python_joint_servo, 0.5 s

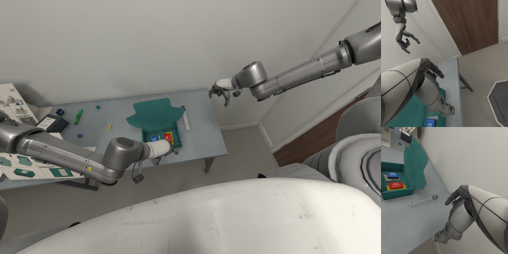R joints 90 78 -128 121 15 -18 83, 568 -274 282, 0 0 -100, 83 56 0, 55, tips 11 2 134, 16 100 135, 7 47 80, -11 44 71. L joints 69 51 -119 143 -1 -48 72, 332 42 227, 0 -1 -100, -35 94 -1, 55, tips 11 -2 134, 16 -100 136, 7 -47 80, -11 -44 71. Torso joints 933. Base. Head -13 58. Camera 124 -16 797, 52 -12 -85, -23 -97 0
right.servo_j([1.565, 1.358, -2.233, 2.115, 0.262, -0.314, 1.450])
right.gripper.move(0.055)
right.move_thumb(0.011, 0.002, 0.134)
right.move_index(0.016, 0.100, 0.135)
right.move_middle(0.007, 0.047, 0.080)
right.move_ring(-0.011, 0.044, 0.071)
left.servo_j([1.206, 0.894, -2.073, 2.504, -0.016, -0.832, 1.253])
left.gripper.move(0.055)
left.move_thumb(0.011, -0.002, 0.134)
left.move_index(0.016, -0.100, 0.136)
left.move_middle(0.007, -0.047, 0.080)
left.move_ring(-0.011, -0.044, 0.071)
torso.move(0.933)
base.move(0.000, 0.000, 0.000)
head.move(-0.234, 1.008)

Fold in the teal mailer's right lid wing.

right.servo_j([1.548, 1.356, -2.223, 2.111, 0.250, -0.317, 1.456])
right.move_middle(0.007, 0.047, 0.081)
left.servo_j([1.196, 0.892, -2.075, 2.495, -0.025, -0.829, 1.252])
left.move_thumb(0.010, -0.002, 0.134)
left.move_index(0.017, -0.099, 0.136)
left.move_ring(-0.010, -0.044, 0.070)
torso.move(0.893)
